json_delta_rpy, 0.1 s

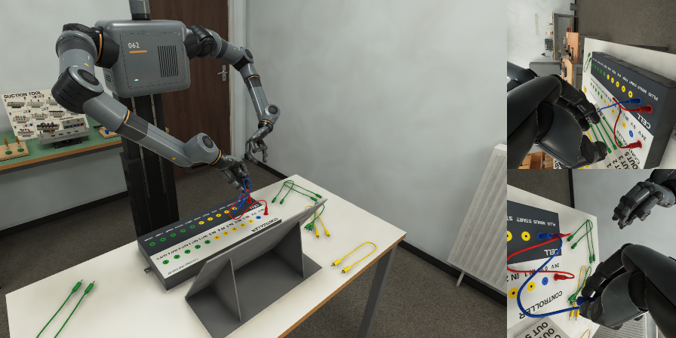R 496 108 215, 55 26 -80, -50 86 -6, 4, tips 17 38 124, 25 59 124, 6 58 125, -14 43 56. L 370 293 217, 68 -20 -70, 26 97 -3, 25, tips 17 -26 123, 25 -67 125, 6 -67 124, -13 -40 67. Base. Camera 1216 -447 763, -68 57 -46, 63 77 2

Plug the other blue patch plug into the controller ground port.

{"right": {"position": {"x": 2.9, "y": 7.6, "z": -4.2}, "grip": 0.00}, "left": {"position": {"x": 5.2, "y": 10.4, "z": 1.5}, "rotation": {"roll": 0.3, "pitch": -0.6, "yaw": -1.2}}}
